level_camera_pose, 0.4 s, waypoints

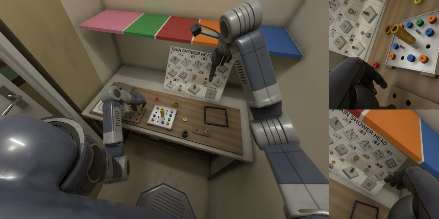R 202 317 445, 0 100 0, 39 0 92, 96, tips 15 -12 123, 21 106 124, 4 106 125, -13 107 122, -28 104 102. L -152 598 468, -13 97 20, -84 0 -54, 18, tips 15 -24 125, 15 -70 126, 6 -44 74, -10 -40 66, -21 -39 60. Camera 689, 0 80 61, 100 0 0
R550579361500600500539500592096t500500500i500500500m500500500r500500500l500500500 L462649367487597520416500446018t500500500i500500500m500500500r500500500l500500500

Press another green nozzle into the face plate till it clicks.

R551579361 L450658369487598516420500440018
